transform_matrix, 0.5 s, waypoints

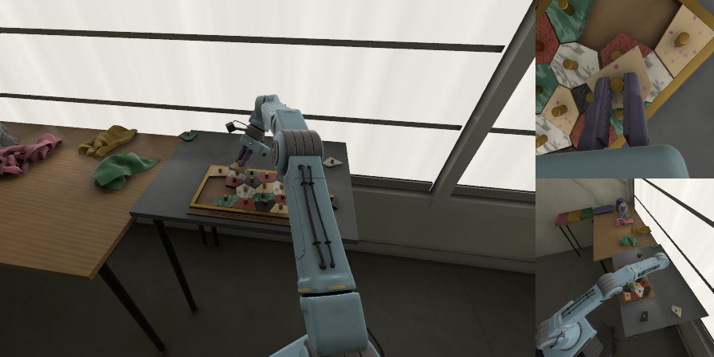R 694 -94 927, -16 63 -76, 96 26 1, 12. Base. Head -27 40. Camera 16 146 1446, 68 -35 -64, -45 -89 0
matrix: -0.207 0.965 -0.161 0.694 0.729 0.262 0.632 -0.094 0.652 0.013 -0.758 0.927; gripper: 0.012
base: 0.000 0.000 0.000
head: -0.470 0.698

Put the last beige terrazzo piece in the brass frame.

matrix: -0.573 0.658 -0.489 0.657 0.495 0.753 0.432 -0.015 0.653 0.005 -0.757 0.902; gripper: 0.007
